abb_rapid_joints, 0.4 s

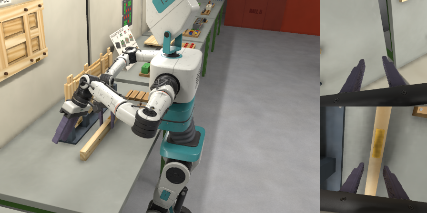R joints 85 8 -98 95 84 -82 -2, 387 32 34, 0 0 -100, -100 0 0, 51. L joints 67 96 -53 126 74 -88 20, 402 485 214, 39 28 -88, 10 93 34, 47. Torso joints 395. Base. Camera -203 1496 939, 18 -88 -45, -97 -23 6
T_ROB_R: MoveAbsJ [84.7,7.8,-98.2,95.2,84.0,-81.7,-1.5], vmax, fine, tool0;
T_ROB_R: g_MoveTo 51.4;
T_ROB_L: MoveAbsJ [66.9,96.3,-53.3,126.0,74.0,-87.5,19.7], vmax, fine, tool0;
T_ROB_L: g_MoveTo 46.9;
Set_torso [395.2];
Set_base [0.0,0.0,0.0];

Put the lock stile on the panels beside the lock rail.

T_ROB_R: MoveAbsJ [84.7,7.9,-98.2,95.3,83.9,-81.7,-1.5], vmax, fine, tool0;
T_ROB_R: g_MoveTo 11.4;
Set_base [-0.1,0.0,0.0];
